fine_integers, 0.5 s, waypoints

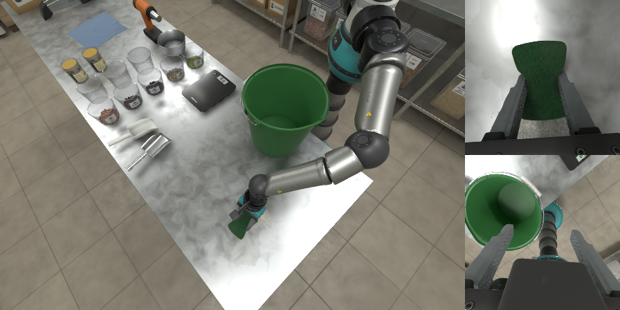R 332 66 1402, 0 0 -100, 0 -100 0, 80. L 382 568 899, 21 26 -94, 77 -64 0, 40. Camera 372 720 1722, 7 -45 -89, -100 -5 -5
33207,6555,140177,-31397,8,-13,8000,38232,56762,89863,-26776,-12527,-4636,3961

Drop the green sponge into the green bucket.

33251,6572,140164,-31395,-5,-6,8000,40633,54512,89672,-27272,-11677,-4733,3753
